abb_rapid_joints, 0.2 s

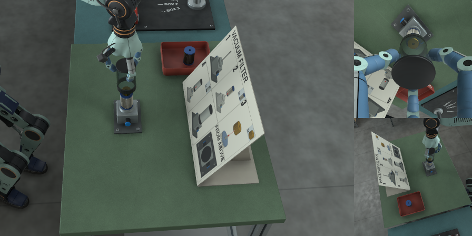R joints 4 31 59 1 80 -132, 582 -37 228, 0 1 -100, -62 79 1, 52, tips 0 -33 146, 30 17 146, -30 17 146. Torso joints 219. Camera 925 -907 1201, -12 60 -79, 96 28 6
MoveAbsJ [3.9,30.7,59.2,1.1,80.3,-132.0], vmax, fine, tool0;
g_MoveTo 52.2;
Set_thumb [0.0,-33.1,146.0];
Set_index [29.9,17.3,146.0];
Set_middle [-29.9,17.3,146.0];
Set_torso [218.7];

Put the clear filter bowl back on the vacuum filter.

MoveAbsJ [3.8,31.0,61.2,1.1,78.0,-132.0], vmax, fine, tool0;
g_MoveTo 37.3;
Set_thumb [0.0,-12.1,138.0];
Set_index [3.6,1.7,133.7];
Set_middle [-2.7,2.0,133.6];
